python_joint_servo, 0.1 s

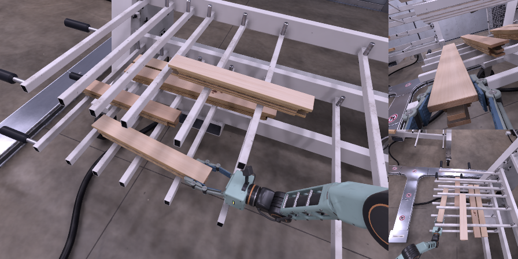R joints -38 57 1 101 131 63 16, 450 570 40, 14 97 -20, 99 -14 1, 66. Torso joints 18. Camera 27 466 744, 63 19 -75, 36 -93 7
arm.servo_j([-0.657, 1.003, 0.010, 1.758, 2.282, 1.104, 0.277])
arm.gripper.move(0.066)
torso.move(0.018)

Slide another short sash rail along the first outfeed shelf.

arm.servo_j([-0.697, 0.945, 0.038, 1.934, 2.410, 1.162, 0.151])
arm.gripper.move(0.057)
torso.move(0.016)
